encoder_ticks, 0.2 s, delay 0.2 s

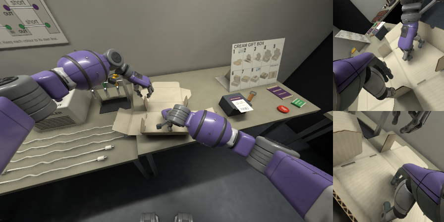R joints 66 24 -67 99 20 -69 49, 502 -1 -1, -1 0 -100, 95 32 -1, 30, tips 15 16 107, 16 78 107, 6 44 75, -10 40 66. L joints 101 31 -83 60 110 -62 -69, 613 119 115, 11 3 -99, -7 100 2, 21, tips 15 -28 124, 24 -65 125, 7 -65 125, -10 -41 66. Torso joints 442. Base. Head 0 50. Camera 155 -1 522, 65 0 -76, 0 -100 0
2796,2325,1287,3173,2279,1263,2603,30,15,16,107,16,78,107,6,44,75,-10,40,66,3202,2402,1103,2726,3304,1339,1264,21,15,-28,124,24,-65,125,7,-65,125,-10,-41,66,442,0,0,2048,2047,2616

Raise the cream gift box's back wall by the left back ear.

2786,2323,1279,3149,2266,1289,2603,31,17,15,107,16,79,109,6,43,75,-10,39,67,3157,2330,1097,2575,3325,1372,1155,22,15,-29,124,23,-65,125,7,-65,125,-10,-41,65,440,0,0,2048,2049,2615
